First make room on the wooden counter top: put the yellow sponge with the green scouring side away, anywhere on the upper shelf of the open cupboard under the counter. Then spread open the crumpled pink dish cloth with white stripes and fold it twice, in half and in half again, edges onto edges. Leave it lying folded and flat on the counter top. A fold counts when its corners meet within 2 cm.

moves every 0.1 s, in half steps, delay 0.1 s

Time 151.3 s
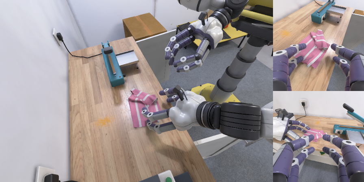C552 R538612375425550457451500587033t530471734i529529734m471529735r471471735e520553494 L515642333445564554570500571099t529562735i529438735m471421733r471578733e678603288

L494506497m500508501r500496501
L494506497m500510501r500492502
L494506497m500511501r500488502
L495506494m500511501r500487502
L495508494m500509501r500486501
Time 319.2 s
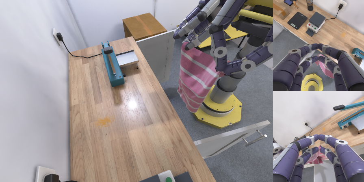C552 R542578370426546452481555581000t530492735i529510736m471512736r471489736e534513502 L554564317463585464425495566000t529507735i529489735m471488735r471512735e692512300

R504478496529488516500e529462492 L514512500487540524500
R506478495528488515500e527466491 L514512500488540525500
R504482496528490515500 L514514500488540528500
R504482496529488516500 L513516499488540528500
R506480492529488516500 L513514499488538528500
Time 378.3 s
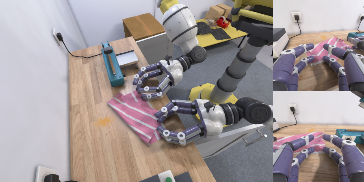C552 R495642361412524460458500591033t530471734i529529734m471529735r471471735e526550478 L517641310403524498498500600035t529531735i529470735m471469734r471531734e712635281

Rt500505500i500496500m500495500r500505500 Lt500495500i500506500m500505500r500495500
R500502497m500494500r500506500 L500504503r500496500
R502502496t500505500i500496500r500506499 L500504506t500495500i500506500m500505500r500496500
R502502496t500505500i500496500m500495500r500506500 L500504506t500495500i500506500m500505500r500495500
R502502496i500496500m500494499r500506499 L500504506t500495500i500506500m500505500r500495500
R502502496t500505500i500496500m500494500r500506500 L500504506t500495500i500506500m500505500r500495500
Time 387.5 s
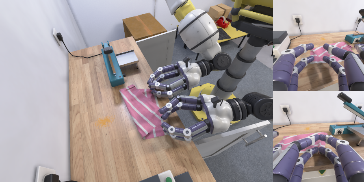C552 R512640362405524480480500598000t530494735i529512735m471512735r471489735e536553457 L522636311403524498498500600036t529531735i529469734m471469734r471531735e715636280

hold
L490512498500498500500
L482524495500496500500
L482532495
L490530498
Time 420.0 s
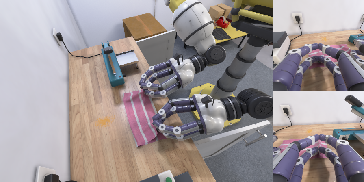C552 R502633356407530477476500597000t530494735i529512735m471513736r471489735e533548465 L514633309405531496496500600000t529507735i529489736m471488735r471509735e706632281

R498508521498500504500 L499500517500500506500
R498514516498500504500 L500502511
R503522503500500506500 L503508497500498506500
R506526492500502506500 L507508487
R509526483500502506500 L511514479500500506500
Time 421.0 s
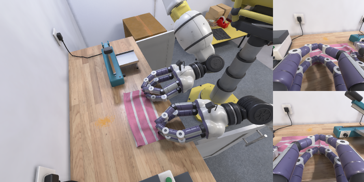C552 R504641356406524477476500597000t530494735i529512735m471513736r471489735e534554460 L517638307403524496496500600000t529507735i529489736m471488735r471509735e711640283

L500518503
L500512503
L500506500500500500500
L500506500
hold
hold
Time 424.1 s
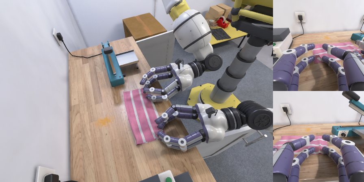C552 R504641359406524477476500597029t530473735i529527735m471527735r471473734e533553461 L517641304403524496496499600028t529527734i529473735m471473735r471528735e712641283

R501472501 L504474499r500497499e502478487
R508460503r500499500 L513464502
R515460505m500501500 L520464506r500501500
R521466505 L525472506r500502500
R518470505 L525478509
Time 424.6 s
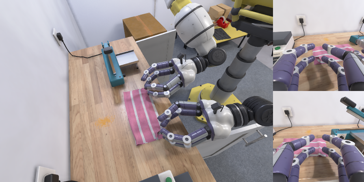C552 R506634360406524477476500597029t530473735i529527735m471527734r471473734e534549463 L520634304403524496496500600028t529527734i529473735m471473735r471525734e714637281

R513482505 L517486506
hold
hold
hold
hold
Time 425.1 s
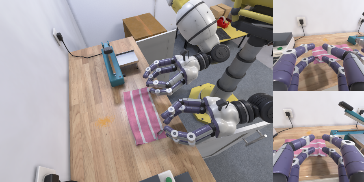C552 R508631361406524477476500597029t530473735i529527735m471527734r471473734e534546464 L523632305403524496496500600028t529527734i529473735m471473735r471527734e716637280

hold
R500500500
hold
hold
L500500500
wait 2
R496512498 L517482503
R493522498500502500500 L537464507
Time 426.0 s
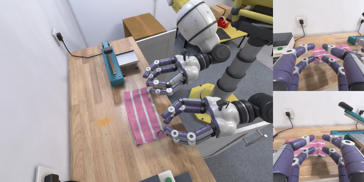C552 R508631361406524477476500597029t530473735i529527735m471527734r471473734e534546464 L523632306403524496496500600028t529527734i529473735m471473735r471527734e716636280

R490528498 L558446509500502497500
R492526497 L570442511500502494500
R490528498500502500500 L579440511500504492500
R494526500 L582446511500506489500e552426459
R496528498 L585444508500506486500
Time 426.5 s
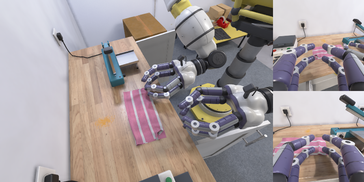C552 R506638360405524479478500598029t530473735i529527735m471527734r471473734e534551462 L541618308404527497497500600028t529527734i529473735m471473735r471527734e726630274

R497522500 L586448510501508483500
R499514499 L585448511501508483500
L579452508501508483500
L565462508500506486500
L548470504500506489500
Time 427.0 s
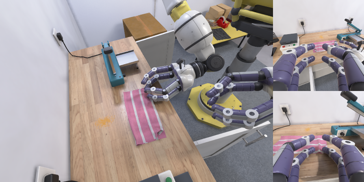C552 R505641360405524479478500598029t530473735i529527735m471528734r471473734e534554460 L563605311408538501501500600028t529527734i529473735m471473735r471527734e741612265

Rr500500501 L525486504
Rm500499500
hold
L499500499
Rt500494500i500506500m500505500r500493500
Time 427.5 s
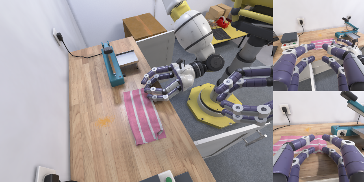C552 R505641360405524479478500598029t530473735i529527735m471527734r471473735e534554461 L568602312409542503503500600028t529527734i529473735m471473735r471527734e745606264

R500504503m500507500r500492500
R500504506m500508501r500491500
R498502507
R498502507m500505501r500495500
Rr500497500
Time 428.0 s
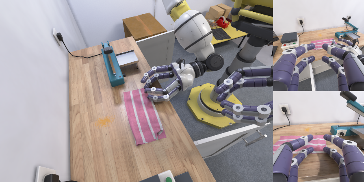C552 R505641361405524479478500598041t530467735i529533735m471534735r471465735e533554461 L568602312409542503503500600028t529527734i529473735m471473735r471527734e746606264

R498504504
Rr500499500
Rr500501500
hold
Rm500501500
Rr500502500
hold
Rm500501500r500502500
Rm500499500
Rr500502500
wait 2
R500480503
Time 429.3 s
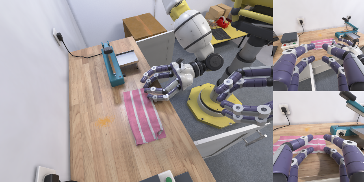C552 R505641361405524479478500598041t530467735i529533735m471534735r471467734e533554462 L568602312409542503503500600028t529527734i529473735m471473735r471527734e745606264

R500458497501498499500m500499500
R501440477503488497500
R500440456506476492500e496438542
R500456439507464487500r500499500e488440558
R502472429508456485500e482454566
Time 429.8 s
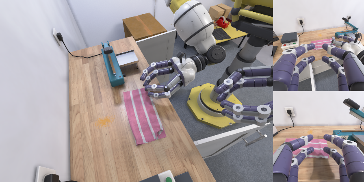C552 R505632357408527472470498595041t530467735i529533735m471533735r471467734e533545466 L568602312409542503503500600028t529527734i529473735m471473735r471527734e746606264

R502482424508452485500
R501484422508450485500
R502486424506450483500
R502486426503450486500e477492569
R504494425497448491500e474510560
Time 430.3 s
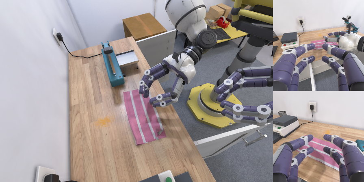C552 R507627335429540443437497577041t530467735i529533735m471533735r471466734e529537480 L568602312409542503503500600028t529527734i529473735m471473735r471527734e746606264

R508504429493448496500e470532553
R507510455492462497500e472540540
R504508477492476500500e476538533
R505506485491482503500e481536523
R502510484493486501500e484536518
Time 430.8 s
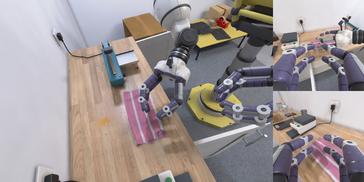C552 R509627320453541422415500552041t530467735i529533735m471533735r471466734e524541489 L568602312409542503503500600028t529527734i529473735m471473735r471527734e745606264

R502510484493486501500e483542516
R509510480493486501500e472578523
R510508482493486501500e462622538
R500510486493488501500e463646546
R495508486491486503500e470658547
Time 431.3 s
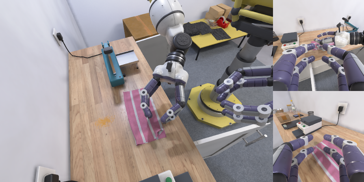C552 R512629314462537415409501541041t530467735i529533735m471533735r471466734e519557493 L568602312409542503503500600028t529527734i529473735m471473735r471527734e746606264

R496508484490486504500e482652542
R498510483490486504500e492634529
R501514483487486504500e498612524
R499508482487486504500e502592517
R503514483490484504500e505584511
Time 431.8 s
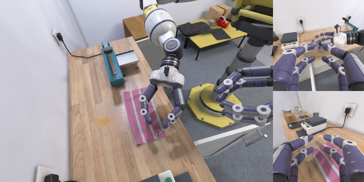C552 R512631309471532410405501531041t530467735i529533735m471533735r471466734e515587500 L568602312409542503503500600028t529527734i529473735m471473735r471527734e745606264

R502514476487482504500e507574507
R504514477487484504500e507560504
R503510486e506542503
R502502496e504528502
Re501512504
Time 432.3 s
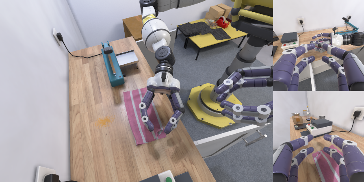C552 R513633304482525405402500518041t530467735i529533735m471533735r471466734e516600501 L568602312409542503503500600028t529527734i529473735m471473735r471527734e745606264

hold
hold
R501506501t500509500i500490500m500491500r500509500e503516503
R501512501t500512500i500488500m500488500r500512500e504526504
R499516501t500506500i500494500m500494500r500506500e506532503
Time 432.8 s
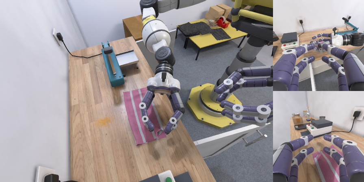C552 R513634304482524405402500518037t530469735i529531735m471532735r471468735e517602501 L568602312409542503503500600028t529527734i529473735m471473735r471527734e745606264

R497518500t500507497i500489496m500489496r500511496e506532503
R499514501t500502500i500497500m500497500r500504500e506530503
R499514501t500507498i500489497m500490497r500510497e506528503
R496512501t500513495i500482493m500482493r500517493e506526503
R493512501t500498501i500502501m500502501r500498501e507530504
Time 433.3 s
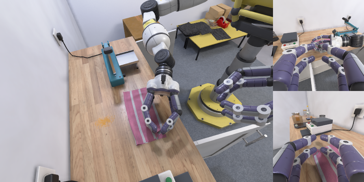C552 R513638305482524405402500518012t530481733i529518733m471519733r471482733e518609502 L568602312409542503503500600028t529527734i529473735m471473735r471527734e745606264

R489512502i500509504e505526506
R486514502r500491504e506524503
R489512502t500498501e506522503
R493510501i500502500e506520503
R497506500500500500500e504516502
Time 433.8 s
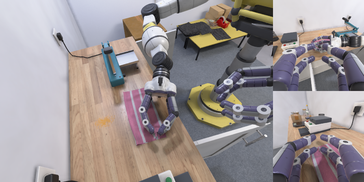C552 R510641305482524405402500518015t530479734i529520735m471520734r471480734e519614503 L568602312409542503503500600028t529527734i529473735m471473735r471527734e746606264

R500504500
hold
Rm500501501r500500501
hold
Rt500490500i500510500m500512500r500489500
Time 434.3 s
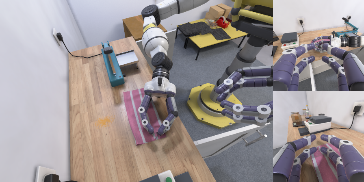C552 R510642305482524405402500518016t530479734i529521734m471521734r471479735e520616503 L568602312409542503503500600028t529527734i529473735m471473735r471527734e746606264

R501502499t500487500i500513500m500518500r500482500
Rm500518500r500481500e506516500
R504502499i500506500m500513500r500486500
R507502499r500493500e507522499
R507502499e507524499
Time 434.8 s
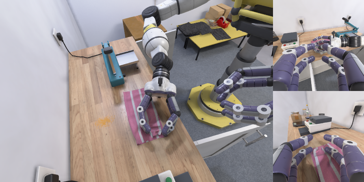C552 R510642305482524405402500518042t530466735i529534734m471540734r471460734e520618503 L568602312409542503503500600028t529527734i529473735m471473735r471527734e746606264

R507502499m500501500r500500501e508526500
R507502499m500498500r500501501e508524500
R509502497m500496500r500502500e509522497
R509502497m500495500r500503500e509522497
Rm500495500r500503500e509522497
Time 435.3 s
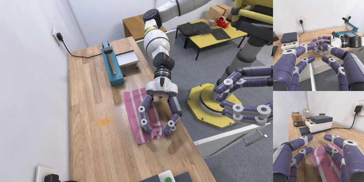C552 R512642305482524405402500518043t530466735i529534734m471540734r471462734e522623503 L568602312409542503503500600028t529527734i529473735m471473735r471527734e746606264

R504502499m500495500r500503500
Re507520499
Rm500497500r500502500
Rm500498501
Rm500498501
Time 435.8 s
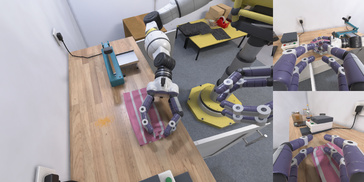C552 R513642305482524405402500518043t530466735i529534734m471534735r471465734e523627503 L568602312409542503503500600028t529527734i529473735m471473735r471527734e745606264

hold
Rr500501501
hold
hold
Rm500500499
hold
Rr500500499
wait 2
R500494500
R500484500
R500472500m500501500
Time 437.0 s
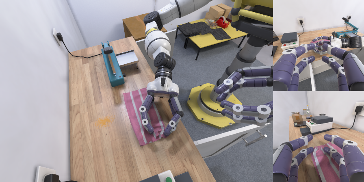C552 R513641305482524405402500518043t530466735i529534734m471534734r471466734e523627503 L568602312409542503503500600028t529527734i529473735m471473735r471527734e745606264

R499464501
R497466500
R497476500
R499488499r500499500
hold
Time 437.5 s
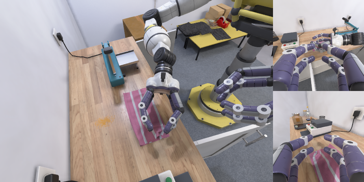C552 R512634305482524405402500518043t530466735i529534734m471534734r471466734e522622502 L568602312409542503503500600028t529527734i529473735m471473735r471527734e745606264

hold
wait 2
R493508501t500505500i500495500m500495500r500505500
R489516502
R490522501t500505500m500495500r500505500
R497520500t500505500i500495500m500495500r500505500
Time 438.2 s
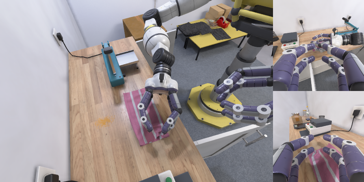C552 R511636305482524405402500518034t530471734i529530734m471530734r471470734e522622503 L568602312409542503503500600028t529527734i529473735m471473735r471527734e745606264

R500520500t500505500m500495500r500505500
R499520501t500505500i500496500m500495500r500505500
R499518501t500505500i500495500m500495500r500505500
R500512500t500505500m500495500r500505500
Rt500505500i500495500m500495500r500505500
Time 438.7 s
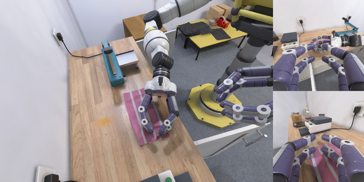C552 R511641305482524405402500518020t530479734i529524734m471523734r471477735e523626503 L568602312409542503503500600028t529527734i529473735m471473735r471527734e745606264

R503502500t500505500i500495500m500495500r500505500
R504502499t500505500i500495500m500495500r500505500
R507502499t500505500i500495500m500495500r500505500
R507500499t500505500i500495500m500495500r500505500
R507500499t500505500i500495500m500495500r500505500
